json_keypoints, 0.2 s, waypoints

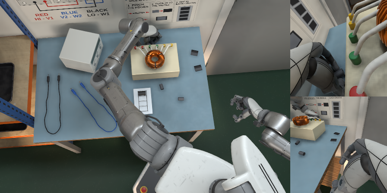R 458 21 92, -34 47 -82, 81 58 0, 27, tips 15 21 122, 17 81 123, 7 47 80, -11 43 71. L 606 548 3, -6 -10 -99, -86 51 0, 11, tips 17 -32 122, 18 -70 123, 7 -47 80, -11 -44 72. Base. Camera -28 172 1382, 25 17 -95, 52 -85 -2
{"right": {"points": [498.1, -35.7, 189.7, 438.9, 6.9, 91.6, 476.8, 34.3, 91.8], "thumb": [14.8, 20.8, 121.7], "index": [16.7, 80.6, 123.1], "middle": [7.0, 46.9, 79.9], "ring": [-10.9, 43.3, 71.3]}, "left": {"points": [612.9, 560.4, 122.3, 592.8, 555.6, 3.1, 619.1, 540.2, 3.2], "thumb": [16.6, -31.9, 122.4], "index": [17.9, -70.1, 123.5], "middle": [6.9, -47.1, 80.1], "ring": [-11.0, -43.5, 71.5]}, "base": [0.0, 0.0, 0.000]}

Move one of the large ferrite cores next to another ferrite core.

{"right": {"points": [498.2, -35.5, 189.8, 438.9, 7.1, 91.7, 476.8, 34.4, 91.8], "thumb": [14.5, 20.7, 121.6], "index": [16.2, 79.9, 123.3], "middle": [7.0, 47.0, 80.0], "ring": [-10.9, 43.1, 70.8]}, "left": {"points": [612.8, 560.4, 121.9, 595.4, 554.1, 2.7, 616.2, 541.9, 2.7], "thumb": [17.6, -36.9, 122.4], "index": [18.9, -65.1, 123.5], "middle": [6.1, -47.2, 80.4], "ring": [-11.0, -43.5, 71.6]}, "base": [0.1, 0.0, 0.000]}
